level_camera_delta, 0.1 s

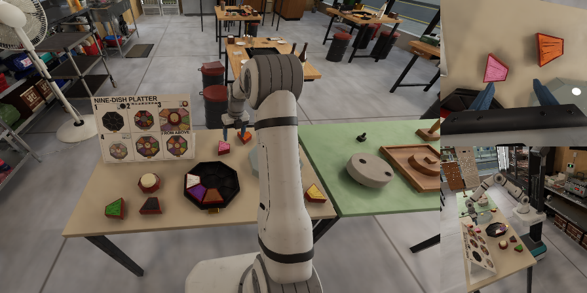R 65 590 662, 0 100 0, 95 0 31, 74. Base. Camera 1486, 0 71 71, 100 0 0

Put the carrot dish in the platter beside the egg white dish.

R528500537501496500500 B500500500
